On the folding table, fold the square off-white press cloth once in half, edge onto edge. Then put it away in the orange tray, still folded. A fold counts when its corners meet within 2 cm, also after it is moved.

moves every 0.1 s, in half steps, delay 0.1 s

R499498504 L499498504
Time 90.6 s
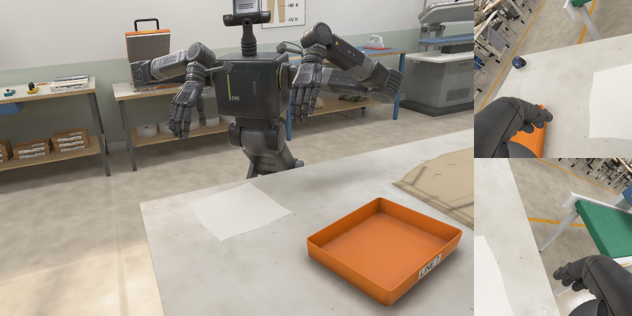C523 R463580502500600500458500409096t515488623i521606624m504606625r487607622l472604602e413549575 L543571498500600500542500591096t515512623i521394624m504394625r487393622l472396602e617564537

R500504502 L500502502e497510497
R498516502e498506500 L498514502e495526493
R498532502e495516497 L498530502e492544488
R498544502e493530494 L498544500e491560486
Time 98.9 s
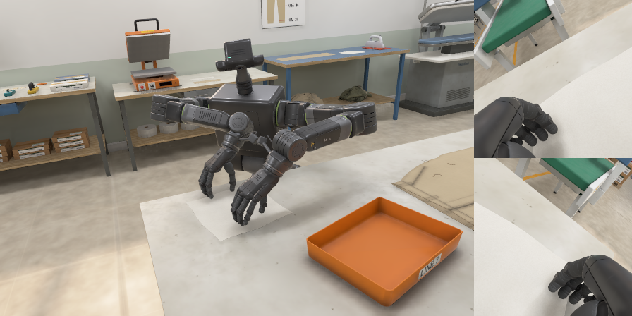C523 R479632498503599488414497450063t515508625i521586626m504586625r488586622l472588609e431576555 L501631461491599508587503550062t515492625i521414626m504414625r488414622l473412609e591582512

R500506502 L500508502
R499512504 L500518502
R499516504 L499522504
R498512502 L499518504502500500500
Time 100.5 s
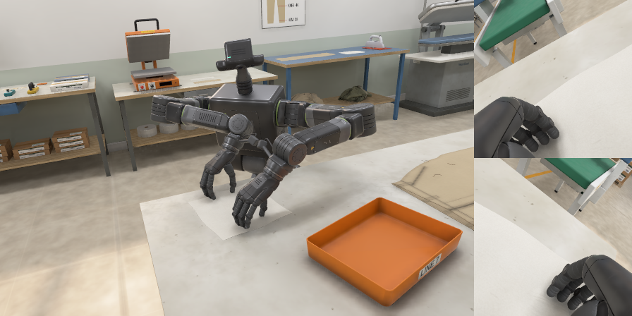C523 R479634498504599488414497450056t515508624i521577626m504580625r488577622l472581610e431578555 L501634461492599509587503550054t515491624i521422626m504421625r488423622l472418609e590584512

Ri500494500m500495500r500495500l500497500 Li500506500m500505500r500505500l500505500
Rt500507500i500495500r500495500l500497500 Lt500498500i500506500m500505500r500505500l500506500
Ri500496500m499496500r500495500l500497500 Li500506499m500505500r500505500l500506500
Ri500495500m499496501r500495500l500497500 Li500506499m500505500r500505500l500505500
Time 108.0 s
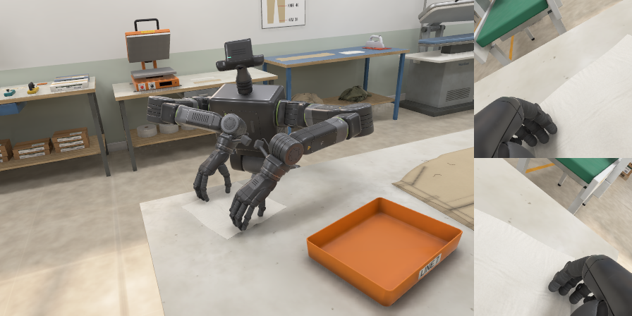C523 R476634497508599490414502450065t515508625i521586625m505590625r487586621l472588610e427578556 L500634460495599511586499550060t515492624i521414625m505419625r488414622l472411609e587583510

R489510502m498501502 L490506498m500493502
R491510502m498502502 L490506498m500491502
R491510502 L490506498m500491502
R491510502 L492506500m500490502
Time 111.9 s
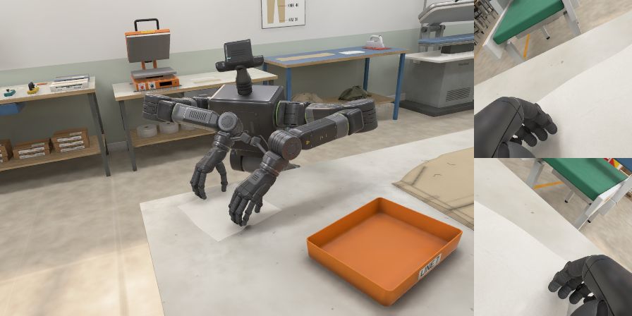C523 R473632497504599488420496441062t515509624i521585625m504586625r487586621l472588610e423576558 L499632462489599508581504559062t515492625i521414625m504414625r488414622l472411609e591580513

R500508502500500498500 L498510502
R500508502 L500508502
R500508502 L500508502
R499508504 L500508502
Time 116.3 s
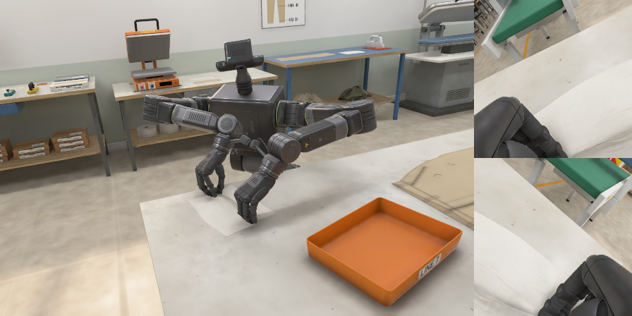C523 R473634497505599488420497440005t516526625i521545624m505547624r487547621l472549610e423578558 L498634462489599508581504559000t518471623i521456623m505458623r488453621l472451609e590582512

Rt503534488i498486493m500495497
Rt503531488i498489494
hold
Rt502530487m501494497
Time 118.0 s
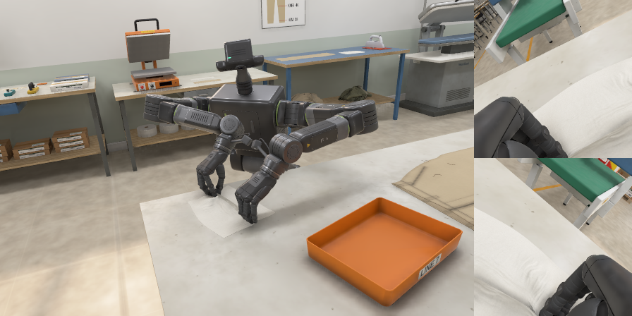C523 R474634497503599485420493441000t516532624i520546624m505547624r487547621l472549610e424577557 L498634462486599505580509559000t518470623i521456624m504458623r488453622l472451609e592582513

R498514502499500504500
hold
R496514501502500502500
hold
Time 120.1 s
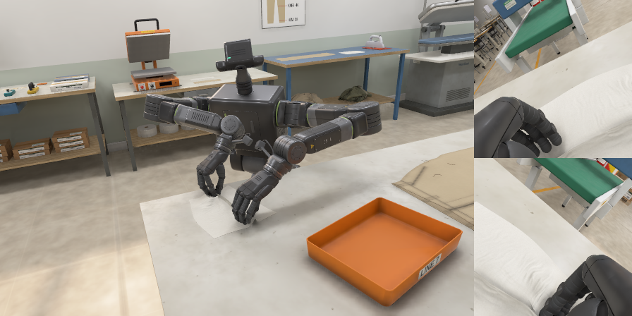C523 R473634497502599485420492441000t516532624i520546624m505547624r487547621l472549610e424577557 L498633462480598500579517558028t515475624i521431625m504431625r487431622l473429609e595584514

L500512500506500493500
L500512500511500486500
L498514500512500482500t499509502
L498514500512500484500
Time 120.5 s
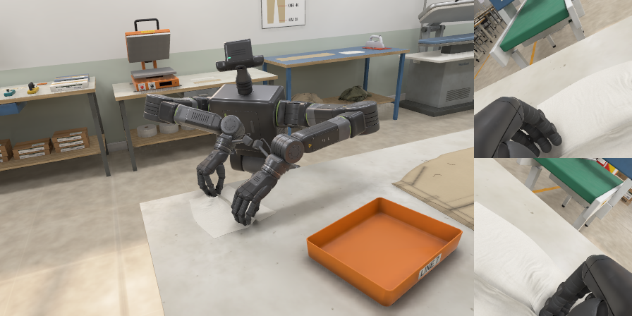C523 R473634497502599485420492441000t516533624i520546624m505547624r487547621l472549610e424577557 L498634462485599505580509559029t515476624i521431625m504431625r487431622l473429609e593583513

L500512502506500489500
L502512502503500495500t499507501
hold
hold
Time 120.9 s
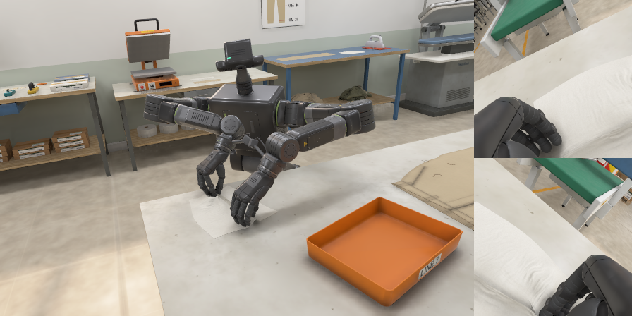C523 R473634497502599485420492441000t516533624i520546624m505547624r487547621l472549610e425577557 L498634462491599509580502559031t515477625i521431625m504431625r487431622l473429609e589581512

R496512501505500497500t502528489m499494497 L502510502500500498500t499509500i500497500m500497500r500497500l500497500
R496510501508500491500t501517494i500497498m499504500r499509502l497508502 L502510502503500497500t500515499i500492500m500492500r500492500l500491500
R494508501511500488500t499494500i501521503m499521502r498524503l496521503 L502508502503500497500t500522499i500487500m500487500r500488500l500489500e494494499
R492506500511500488500t499476501i501537502m500533503r499532501l500533500 L502506502503500497500t500524498i500486500m500487501r500488500l500486500
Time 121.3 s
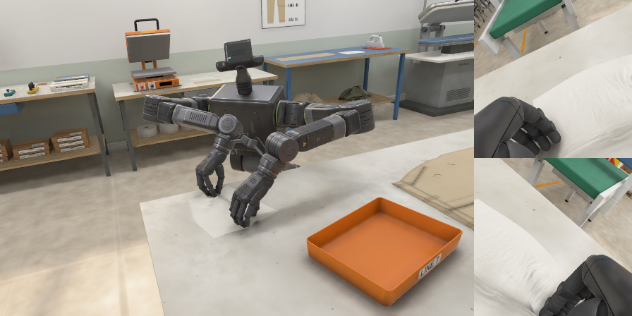C523 R473634497506599488419498441000t516533624i520548624m504549624r487551622l470554611e423577558 L498634462493599510580500560042t515484624i521426626m504428624r487425622l473423609e588581511

R490504498t499471501i500536500m500535501r498533501l503529498 Lt500518498i500491500m500484501r500489500l500491500
R492508498t500481500i500526497m500528499r501521499l503516497 L500506502t500500499m500485501
R492510498i500514497m500520499r502512498l502507498 Lt500491501m500486501
R492508498i500502500m500514500r503514497 L500506500t500489501m499489501r500499500
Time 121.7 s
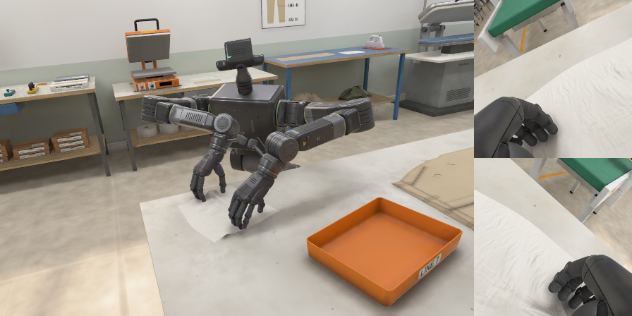C523 R472634497509599492419503441062t515508624i521587624m504585623r487582622l472586610e422578558 L499634462493599510580499560071t515501623i521415626m504415624r487413622l473412609e588580511

R492506500i500497501r502512498 Lr500501500
R492506500r500503500 Lm499493502
R492506500m500504502r499495502 L500506500m499495502
R492506498m500502502r499493502 L498506500m499496502
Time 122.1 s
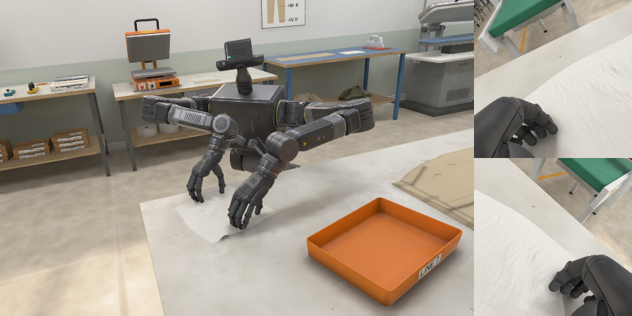C523 R471634496509599491419502441066t515508624i521586625m505592623r489592620l472588609e421578558 L499634462493599510580500560065t515492624i521415626m504411624r487414622l473412609e588580511

R492506498m500501503 Lm499497502
R492508498m499501503 L498508498m500497502
R492508500m499501503 L498508498m500498502
R492508500 L498508498
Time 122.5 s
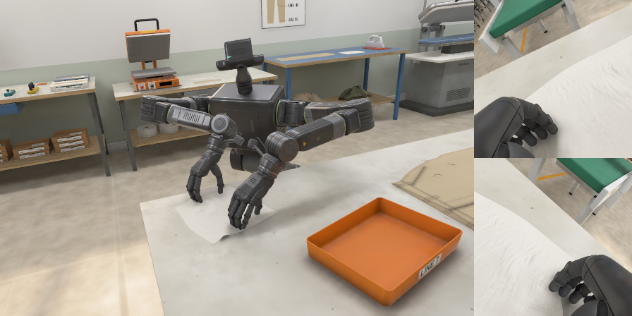C523 R470634496509599491419502441064t515508624i521586625m505587625r488586622l472588609e420578559 L498634461493599510580500560064t515492624i521415626m504413626r487414622l473412609e588580511

R492510500m499502502 L498510500m499497501
R492510500m498503502 L498510500
R492510500 L498510498
R492510500m498505502 L498508498m498496501
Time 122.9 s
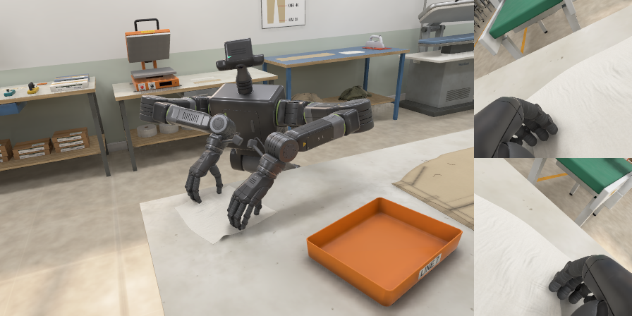C523 R469634495509599491420502441062t515508624i521586625m504583625r488586622l472588609e420578559 L498634461493599510580500559063t515492624i521415626m505415626r487414622l473412609e587580511

R494504501m498506502 L498502500
R495498503m498507501 L500496500503500497500
R497492503m499508501 L500490500
R498488502 L498486502m499496500
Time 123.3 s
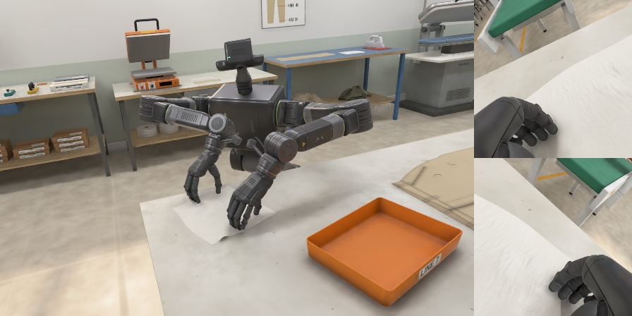C523 R468633495509599492419503441064t515508624i521586625m503588626r488586622l472588609e419577559 L498633460494599511580498559064t515492624i521415626m503412626r487414622l473412609e586580511

R494486499498500502500 L490484498498500502500m500498500
R489486494495500505500m501497499 L481486494495500505500m501503499
R484492490494500507500m501495499 L472492490495500505500m501504499
R483498486494500507500 L468498487494500507500
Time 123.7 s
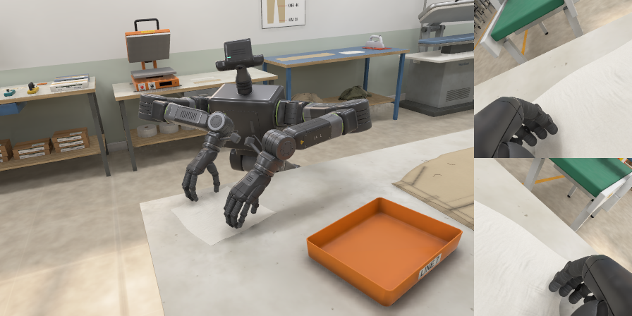C523 R467631494507599490419500441065t515508624i521586625m503589626r488586622l472588609e419576560 L495631459492599509580501559064t515492624i521415626m503412626r487414622l473412609e585580510

R483502486494500507500 L470502485494500507500
R486502489494500507500 L476502489497500505500
R491500496497500505500 L485498495497500503500
R496498501
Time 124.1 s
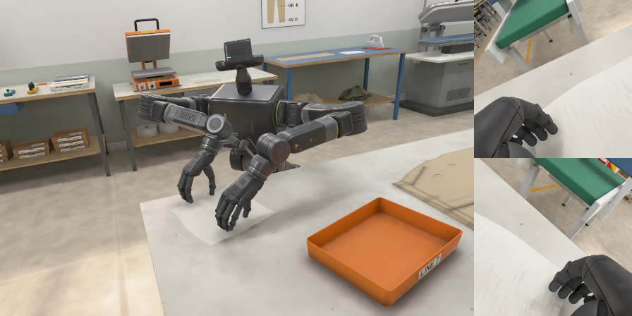C523 R464631490502599486420494441063t515508624i521586625m504586626r488586622l472588609e420576560 L489631456488599506580506559063t515492624i521415626m504414625r487414622l473412609e581581509

hold
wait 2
R500500502
hold
R500500502
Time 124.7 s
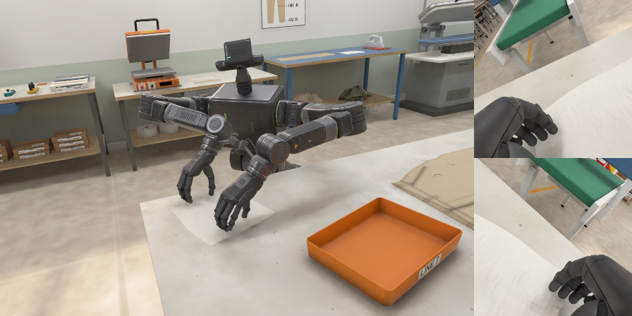C523 R463631490502599486420493441063t515508624i521586625m504586626r488586622l472588609e420576560 L489631455487599506580507559063t515492624i521415626m504414625r487414622l473412609e581581509

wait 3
R505500503 L505500503
R512502503 L512500503
R512504503 L512502503
R505504503 L505504503
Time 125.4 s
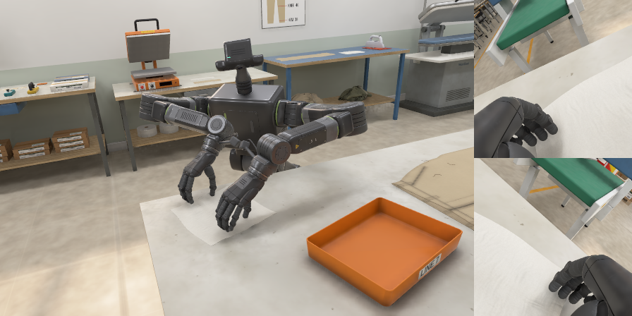C523 R465632490502599486420493441063t515508624i521586625m504586626r488586622l472588609e421576559 L490632456487599506580507559063t515492624i521415626m504414625r487414622l473412609e582581509

R500506502 L502506502e498498500
R498506502 L500506502
R500506502 L500506502
R499506504 L499506504
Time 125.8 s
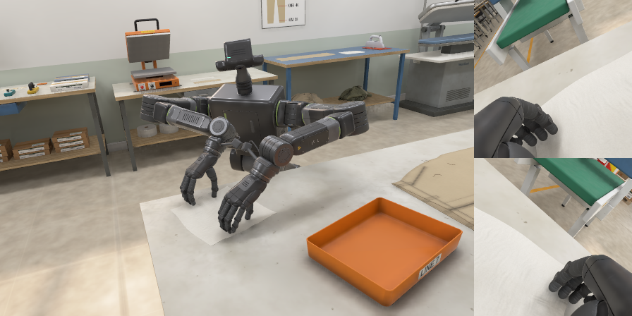C523 R465634490502599486420493441063t515508624i521586625m504586626r488586622l472588609e421577559 L491633455487599506580507559063t515492624i521415626m504414625r487414622l473412609e583581509

R499508504 L499506504
R500512502 L500510502t501500501
hold
hold
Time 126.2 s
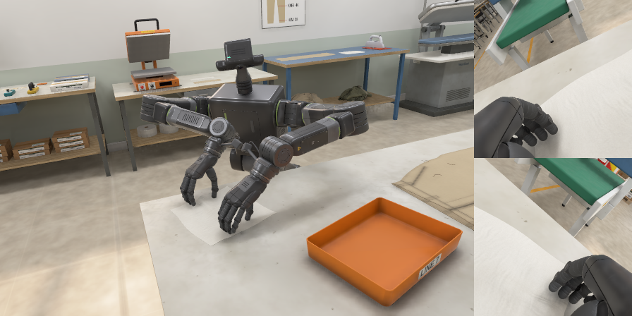C523 R466634490502599486419493441062t515509624i521586625m504586626r488586622l472588609e421577559 L491634456487599505580507559063t514492624i521415626m504414625r487414622l473412609e583581509

hold
Rt499499501
Rt500503501i500496501m500497500r500498500l500497500 Lt501498500i500502500m500503500r500503500l500502500
Rt500506500i500494500m500495499r500495500l500495500 Lt500496500i500504500m500505500r500505500l500504500
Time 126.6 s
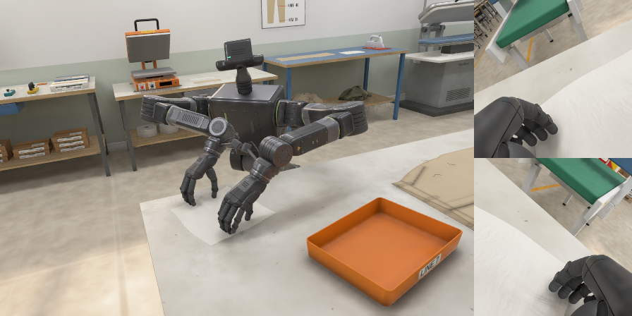C523 R466634490503599487419494441062t515509624i521586625m504586626r488586622l473588609e421578558 L491634455488599506580506559063t515492625i521415626m504414625r487414622l473412609e582581509

R500512502497500503500t500505500m500495500l500495500 Li500504500m500505500r500505500l500504500
Ri500495500m500495500r500495500l500495500 Lt500495500i500505500m500505500r500505500l500504500
Rt500505500i500495500m500495500r500495500l500495500 Li500505500m500505500r500505500l500504500
R496512501499500506500i500495500m500495500r500495500l500495500 L498510502500500502500t500495500i500505500m500505500r500505500
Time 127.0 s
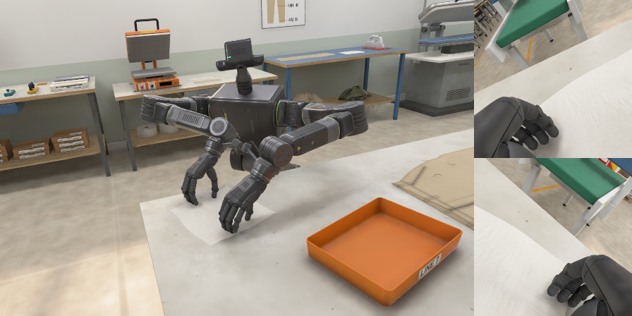C523 R466634491503599486420494441054t514510624i521579625m504579625r488580622l473581609e421578558 L492634456488599506580506559056t515491624i521420626m504420625r487420622l473418610e582582509

Rt501505500i500495500m500495500r500495500l500495500 Li500505500m500505500r500505500l500503500
Rt500506500i500495500m500495500r500495500l500495500 Lt500495500i500505500m500505500r500505500l500503500
Ri500495500m500495500r500495500l500495500 L498510502498500502500t500494500i500506500m500505500r500505500l500503500
R496512501497500503500t500506500i500495500m500495500r500494500l500495500 Li500506500m500505500r500505500l500503500
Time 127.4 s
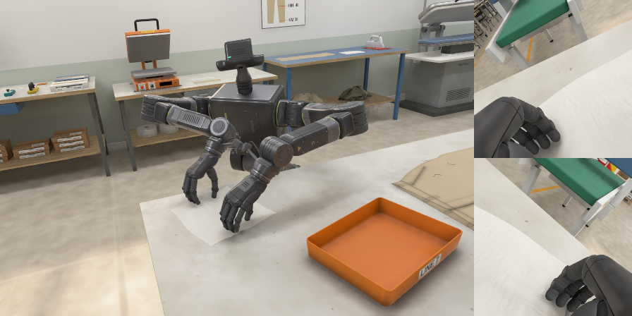C523 R466634491502599486420493441047t515511624i521572625m504573625r488574622l472574609e421578558 L492634456487599506580507559048t515490624i521427626m504427625r487427622l473422609e582582509

Rt500507500i500495500m500495500r500494500l500495500 L500510502t500494500i500506500m500505500r500505500l500503500
Ri500495500m500495500r500494500l500495500 L500510502499500504500t501493500i500506500m500505500r500505500l500504500
R496512499499500506500i500495500m500495500r500494500l500495500 Li500506500m500505500r500505500
Rt500507500i500495500m500495500r500494500l500495500 Lt501493500i500506500m500505500r500505500l500504500
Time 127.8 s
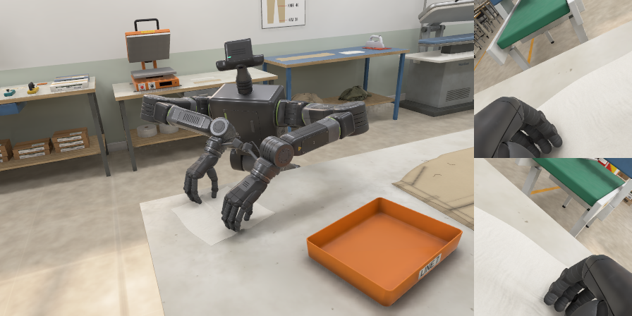C523 R466634491502599485420493441040t515511624i521566625m504567625r488567622l472568609e421578559 L491634456486599505580508559039t514487624i521434626m504433625r488433622l473426609e583582509

Rt500508500i500495500m500495500r500494500l500495500 L498512500498500502500t500493500i500506500m500505500r500505500l500504500
R496512501497502505500i500495500m500495500r500494500l500495500 Lt500493500i500506500m500505500r500505500l500504500
Rt500508500i500495500m500495500r500494500l500495500 L500512502498500502500t500493500i500506500m500505500r500505500l500505500
Rt499508500i500495500m500495500r500494500l500495500 Lt500493500i500506500m500506500r500505500l500505500
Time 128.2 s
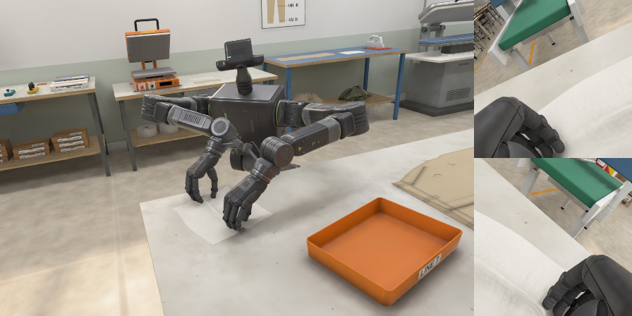C523 R466634491500599484420491441031t516514624i521560626m504560625r488559622l472561609e422577558 L491633456486599504580509559028t515484624i521442626m504439626r488439622l473431610e583582509

Rt499508500i500494500m500495500r500494500l500494500 Lt500493500i500507500m500506500r500505500l500505500
R496512499499500504500t499508500i500494500m500495500r500494499l501494500 L498512500500500502500t500493500i500507499m500506499r500505500l500506500
Rt499508500i500494500m500495500r500494499l501494500 Lt500492500i500507498m500506499r500505500l500506500
Rt499508500i500493499m500494500r500495500l500494500 Lt500492500m500506500r500506500l500506500
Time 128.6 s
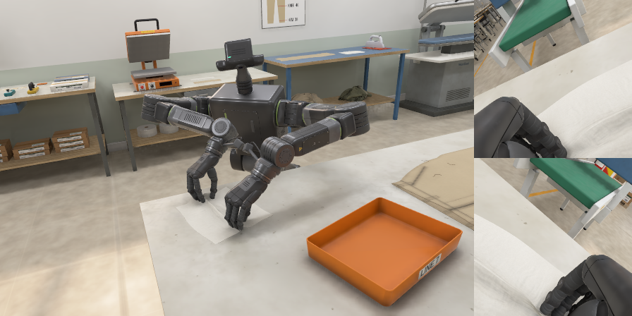C523 R466634491500599484420490441019t516519624i521553626m504553626r488550621l472553609e422577558 L491633456485599504580510559014t515478625i521451625m504447625r487446622l472439610e584582509

Rt499509500i500494498m500494500 Lt500492500m500505500r500506500l500506500
R496512501t499509500m500495500 Lt499492500m500505500r500505500l500506500
Rt499509500 L500510502t499492500l500506500
Rt499511499i500499500m500497499 Lt499492500l500506500
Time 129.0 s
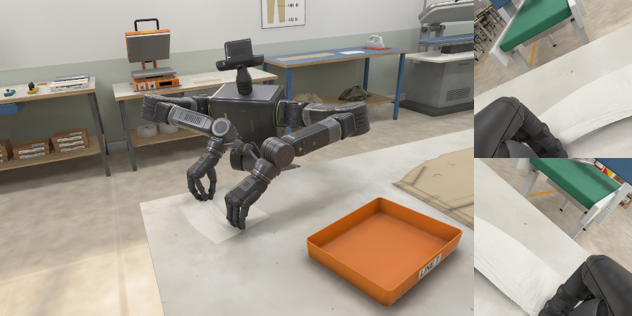C523 R466634490500599484420490441007t516525625i521544623m504548626r488547622l472549609e422577558 L491634456485599504580510559003t516471625i521453624m504452626r487452622l472446610e584582509

Rt500522494i499494497m501494497 Lt500492499
Rt502530489i499489495m501492496 Lt500492500i500497501
Rt502528488i499489494m501493496 Lt500492500
Rt502526489i499488494
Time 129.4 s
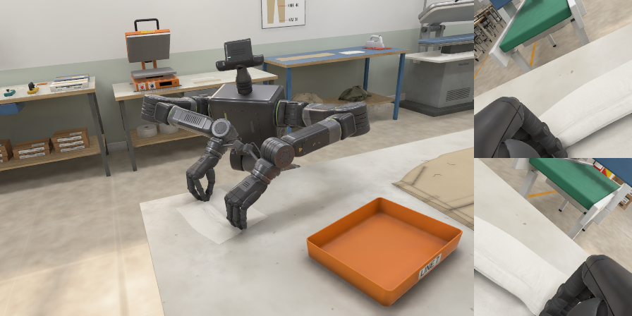C523 R465634490499599484420489441000t516535623i520544623m504545624r488547622l472549609e422577558 L491634456484599504580510559000t515464625i521451625m504453625r487453622l472451610e584582509

Lt500491499
Lt500492497i500502499m500502499
Lt501481493i499509497m501505498
Lt503472487i498515494m501507496
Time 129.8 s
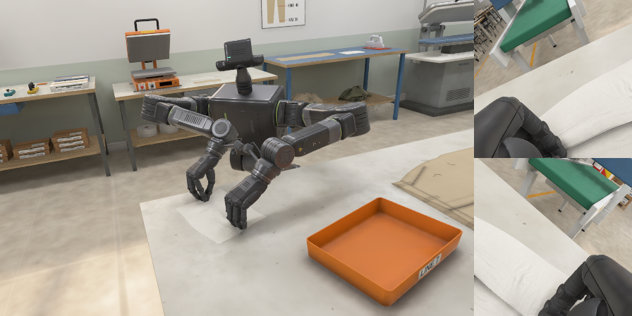C523 R465634490498599484420489441000t516536623i521544623m506545624r488547622l472549609e422577558 L491634456484599503580511559000t515459625i521449626m504453625r487453622l472451610e584582509

Lt503469485i498518492m501508496
Lt504471485
hold
Lm502505497
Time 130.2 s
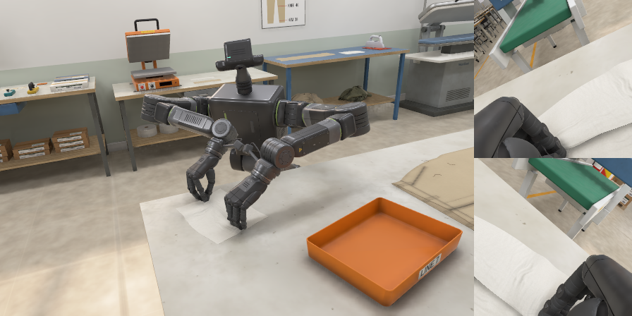C523 R465634490498599484420489441000t516536623i521544623m506545624r488547622l472549609e422577558 L491634456484599503580511559000t514454624i521449626m503456624r487453622l472451610e584582509

Lt504474486
hold
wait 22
R500502502t502522491i499492496m499496498r499502500l500502500 L501500504t502478489i498513495m499503498r500497500l500498500
R500494502t501506497i501508501m498510501r499510501l498510501 L501494504t501498497i499499498m499489501r499486502l498489501
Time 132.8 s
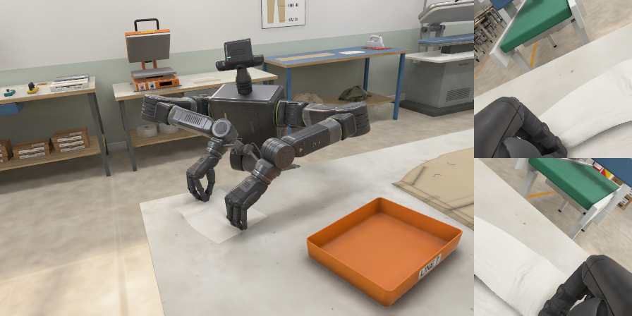C523 R465634490498599484420489441000t516536623i521544623m506545624r488547622l472549609e422577558 L491634455484599503580511559000t516454623i522448626m505456624r487453622l472451610e584582509

R500486502t499487501i501524503m498527502r499526501l498522501 L500486502t500518502i500482500m499471504r499478501l498477501
R499478504t499478502i498530502m499530501r499527500l501528500 L500478502t500525502i501478499m499467503r500477500l500476500
R499478504501500496500i499520501m500521500r501519499l502518499 L497476503501500496500t499527502i500482500m500479500r501486499
R499480504503500495500i498513499m500510499l502509499 L497478503504500493500i500489499m500492498r501492499l502492499
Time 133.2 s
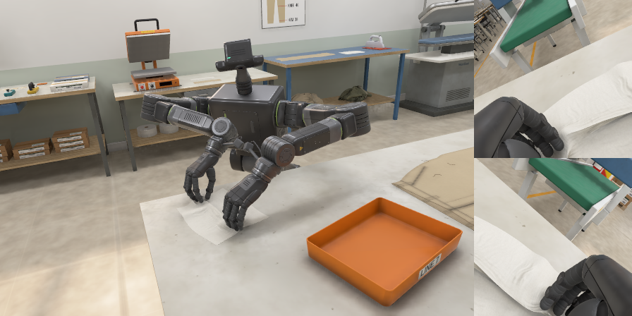C523 R465632490498599484420489441025t515527624i523565626m504568626r487570623l470570611e422576559 L491632455485599504580510559021t516467625i521433626m504430627r487433623l470430611e584582510

R494486499506500493500r501503499l501503499 L492484498506500493500r500494499l501495499
R491492494506500491500m500501500 L491492492506500493500
R490498492506500491500 L488500491506500491500
R488500489506500491500l500501500 L488502489506500491500r500499500
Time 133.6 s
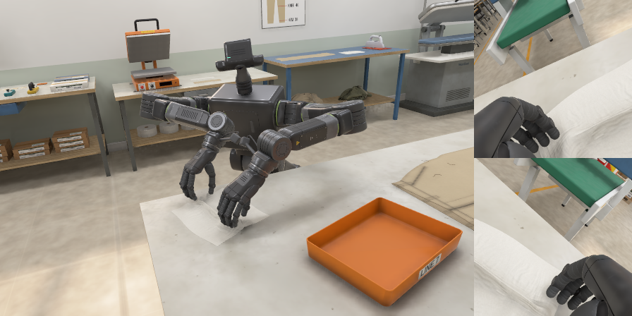C523 R465629490503599487420495441047t515516624i521577625m504578625r488578621l472579609e421575559 L491629455489599507580504559046t515483625i521422625m504423625r487423622l472421609e580580509

R486504489506500489500 L486502489506500491500
R486504489506500489500 L488502489506500491500
R490504492506500491500 L489504494506500491500
R493502494503500495500 L493502496
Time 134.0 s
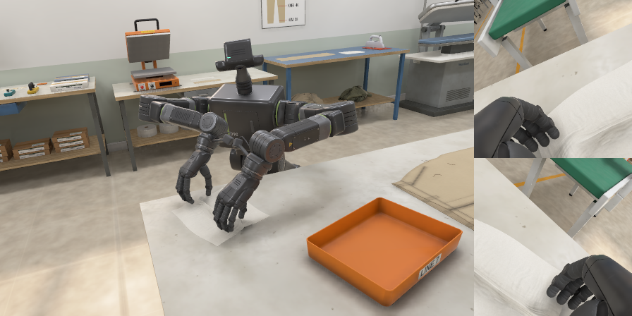C523 R463630487510599492419504441047t515516625i521578625m504578625r488578621l472580609e419577560 L488630452496599512580496559046t515484625i521422625m504423625r487422622l472420609e573580506

R496500499 L494500499
R498500502 L498500502500500498500
R499504504500500500500 L500504502
R498510502 L500508502e494502499
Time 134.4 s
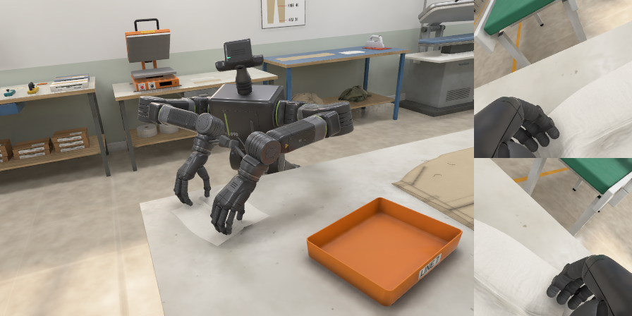C523 R462631486513599494420507441047t515516625i521578625m504578625r488578621l472580609e419578560 L487630451498599514580493559046t515484625i521422625m504423625r487422622l472420609e570580506

R498514502 L500512502e496500499
R500514502 L499512504
R499512504 L499512504
R499508504 L500510502
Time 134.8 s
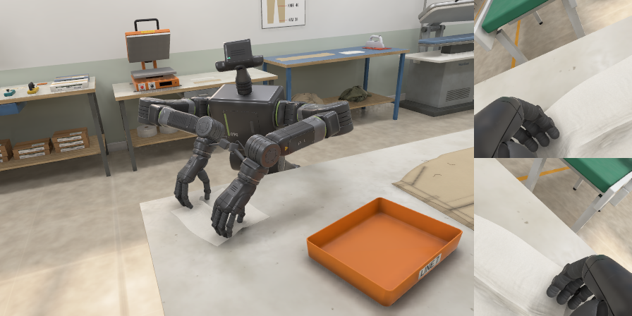C523 R462633486513599494420507441047t515516625i521578625m504577625r488578621l472580609e418580559 L487633451499599514580492559046t515484625i521422625m504423625r487422622l472420609e570580506

R496510501 L496508499
R491508496m500501501 L491508496
R483508492 L484506490m500498501
R478506489m500504502 L479506485m500496502
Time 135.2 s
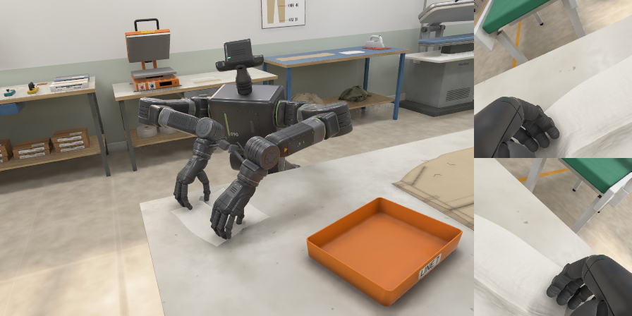C523 R461634486512599494420506441045t515516625i521578625m504575624r488578621l472580609e418580559 L487634451498599514580493559045t515484625i521422625m504426624r487422621l472420609e569580505

R472506486m500506503 L475506482m500494502
R471506483m500507503 L471504482r500499500
R471506483m500508503 L471506482m500493502
R471506483m499510503 L471506482m500492502
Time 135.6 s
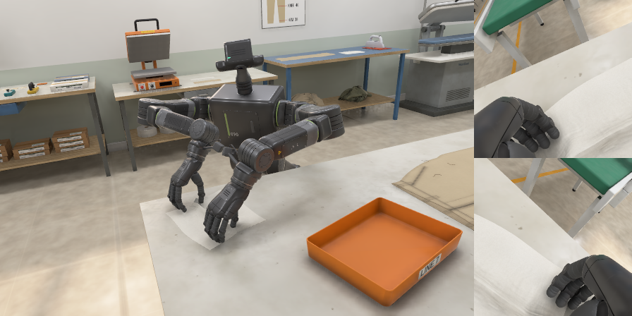C523 R457634483512599494420506441044t515516625i521577625m504573624r488578621l472580609e417581559 L482634447498599514580493559045t515484625i521422625m504426624r487422621l472420609e562582504

R474506486m499511503 L477506485
R478506489m499512503 L480506488m500491503
R485506495 L487506493
R490506498m500511503 L491506496m500491503
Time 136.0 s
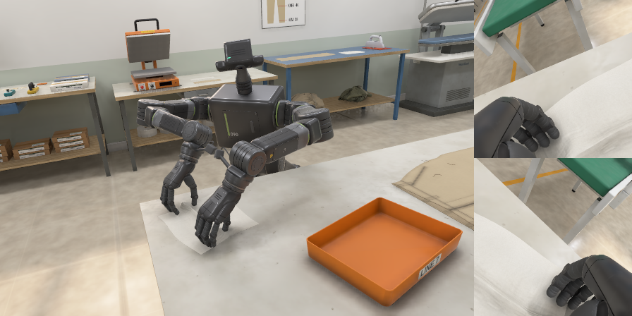C523 R452634479512599494420506441046t515516625i521577625m504575624r488578621l472580609e417581560 L477634443498599514580493559046t515484625i521422625m504424624r487422621l472420609e554584503

R494502499 L496502499
R496496501m500510503 L498496502
R498492502 L500490502m499492502
R499488504 L501486504500500500500m499494501
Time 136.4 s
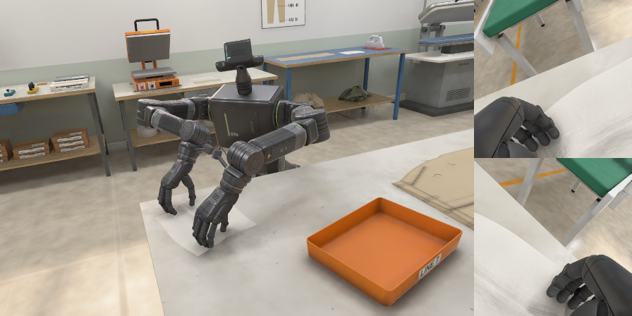C523 R451633478512599494419506441049t515516625i521577625m504582627r488578621l472580609e416581560 L476633442498599514580493559048t515484625i521422625m504420627r487422621l472420609e552584503

R508486510500500500500m500503500 L508484510500500502500m499497500
R517486516497500503500m500497499 L519484518497500503500m500504499e531486500
R528492522495500505500m500493498 L529490527497500505500m500506498e549486502
R533498526494500507500m500493498 L534496530494500507500m501506499
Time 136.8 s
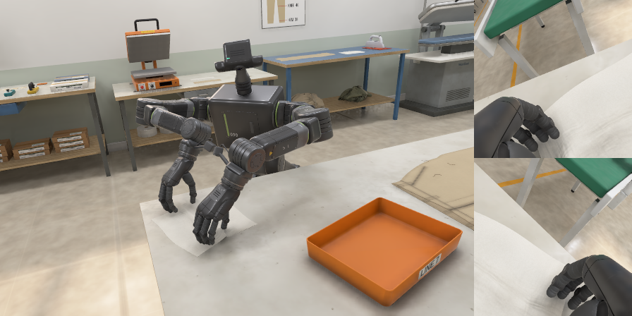C523 R452631480511599493419505441051t515516625i521577625m504585627r488578621l472580609e417579560 L477631443497599513580494559049t515484625i521422625m503416627r487422621l472420609e556582504

R535502526494500507500m500495499 L534504530495500505500
R532502523497500505500 L531502529497500505500
R525502518497500503500 L526502524497500503500
R515500514497500503500 L517500516497500503500
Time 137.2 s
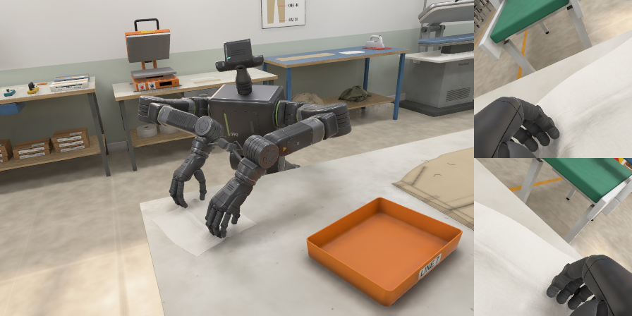C523 R459631484507599490419499441047t515516625i521577625m504578625r488578621l472580609e419578560 L484631449493599510580500559047t515484625i521422625m504422626r487422621l472420609e570580506

L508498510
R501498504
hold
hold
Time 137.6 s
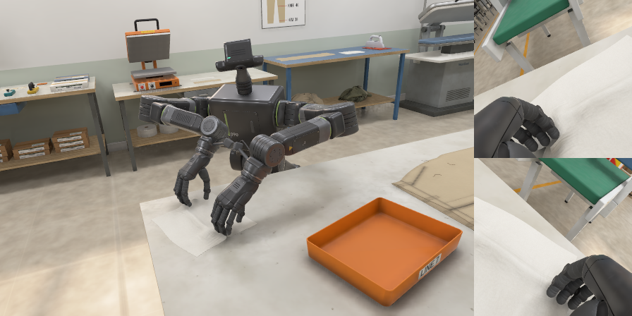C523 R461632486505599489419497441047t515516625i521577625m504578625r488578621l472580609e420577559 L487631451491599509580502559047t515484625i521422625m504422626r487422621l472420609e574581506

hold
hold
R501496504
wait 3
R498488502 L500488502
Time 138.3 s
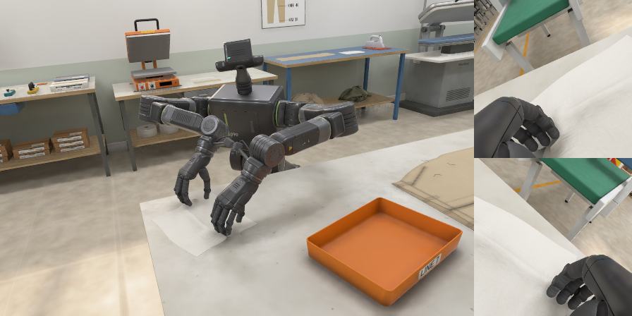C523 R461631486505599489419498441047t515516625i521577625m504578625r488578621l472580609e420577559 L487631451492599509580502559047t515484625i521422625m504422626r487422621l472420609e574581506

R498478502 L500478502
R496472499 L496472501
R492476498 L492476498
R483480492 L485480493
